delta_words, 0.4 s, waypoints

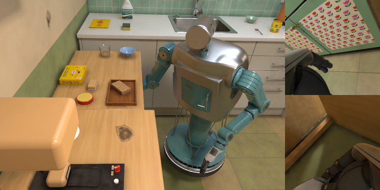R -312 960 1180, -53 68 -50, -50 -73 -46, 3, tips 15 34 125, 25 52 126, 6 52 125. L 417 1071 813, 0 100 0, 68 0 73, 96, tips 15 12 123, 21 -106 124, 4 -106 125. Camera 1519, 2 58 82, 100 -3 0

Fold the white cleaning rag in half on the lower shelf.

R right 15 down 4 near 10 tipaway 0 close 3t501516495i497492497m499495497
